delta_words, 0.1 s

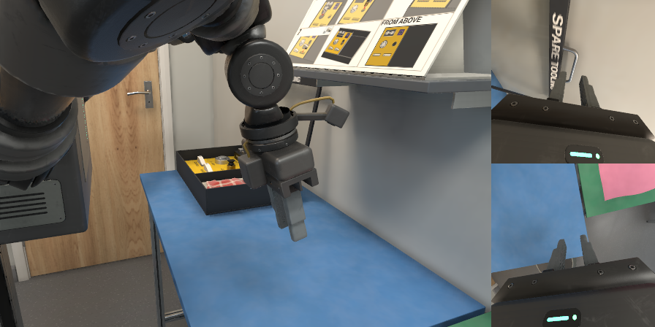R 62 221 437, 24 97 10, 36 0 -93, 28. L 92 20 1220, 95 30 10, 29 -95 11, 26. Base. Camera 434, 0 30 95, 100 -1 0

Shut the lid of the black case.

R right 0 L right 7 down 2 away 1 B500500500
